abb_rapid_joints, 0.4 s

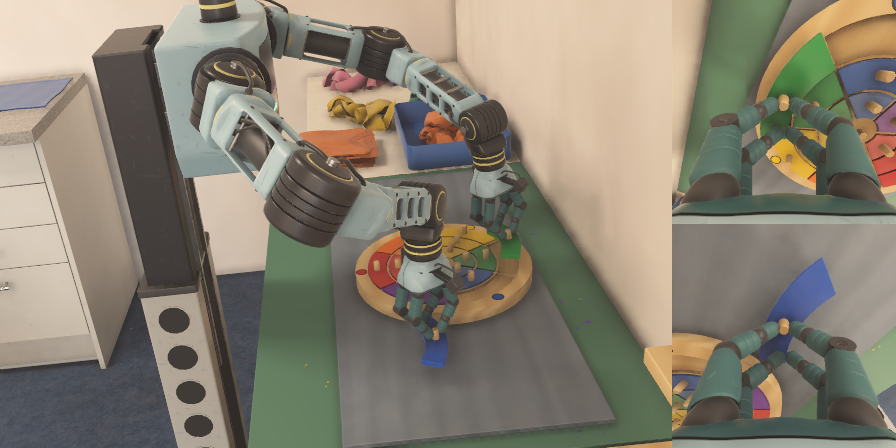R joints 69 69 -105 124 -117 66 32, 340 -255 72, 0 1 -100, -87 -49 0, 8, tips 19 -12 131, 19 12 131, -19 9 129, -19 -7 129. L joints 72 11 -96 71 -111 72 -87, 522 11 94, 14 0 -99, -87 -47 -12, 8, tips 19 12 131, 19 -13 131, -19 -8 130, -19 9 130. Torso joints 790. Base. Camera 218 -1324 812, -1 89 -45, 99 -4 -10
T_ROB_R: MoveAbsJ [68.8,69.1,-104.8,123.6,-117.4,66.2,31.9], vmax, fine, tool0;
T_ROB_R: g_MoveTo 7.7;
T_ROB_R: Set_thumb [18.5,-12.0,130.7];
T_ROB_R: Set_index [18.6,11.9,131.1];
T_ROB_R: Set_middle [-18.6,9.0,129.0];
T_ROB_R: Set_ring [-18.6,-6.7,128.8];
T_ROB_L: MoveAbsJ [72.4,11.2,-95.7,71.5,-111.3,72.5,-86.8], vmax, fine, tool0;
T_ROB_L: g_MoveTo 8.3;
T_ROB_L: Set_thumb [18.7,11.8,130.9];
T_ROB_L: Set_index [18.6,-12.7,130.8];
T_ROB_L: Set_middle [-18.6,-7.6,129.5];
T_ROB_L: Set_ring [-18.6,8.9,129.7];
Set_torso [790.3];
Set_base [0.0,0.0,0.0];

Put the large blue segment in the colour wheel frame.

T_ROB_R: MoveAbsJ [68.8,69.2,-104.8,123.6,-117.4,66.2,31.8], vmax, fine, tool0;
T_ROB_R: g_MoveTo 0.0;
T_ROB_R: Set_thumb [18.5,-7.6,129.0];
T_ROB_R: Set_index [18.6,4.1,128.1];
T_ROB_R: Set_middle [-18.6,7.8,129.0];
T_ROB_R: Set_ring [-18.6,-6.1,128.6];
T_ROB_L: MoveAbsJ [72.4,10.6,-96.0,71.0,-111.5,72.2,-87.9], vmax, fine, tool0;
T_ROB_L: g_MoveTo 0.1;
T_ROB_L: Set_thumb [18.7,9.0,130.5];
T_ROB_L: Set_index [18.6,-9.3,129.3];
T_ROB_L: Set_middle [-18.6,-8.9,130.0];
T_ROB_L: Set_ring [-18.6,10.2,130.1];
Set_base [-0.1,-0.1,0.0];
